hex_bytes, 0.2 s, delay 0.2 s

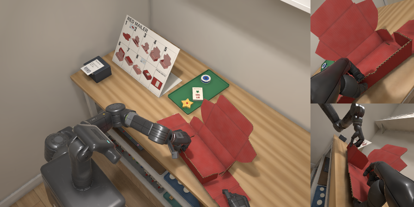R 289 1212 442, -18 82 54, -27 -57 77, 42, tips 15 8 117, 15 86 118, 6 44 75, -10 40 66, -22 39 60. L 110 1161 658, 2 100 1, -90 2 -44, 0, tips 14 -38 124, 19 -50 126, 5 -50 125, -13 -48 122, -27 -49 109. Base. Camera 2045, -1 78 63, 100 1 0

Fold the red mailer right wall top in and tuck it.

8008008008008008009008008008008008008008008008008008008008008008007FE7FE85D7DD8047F5FE6800800800800800800800800800800800800800800800800800800
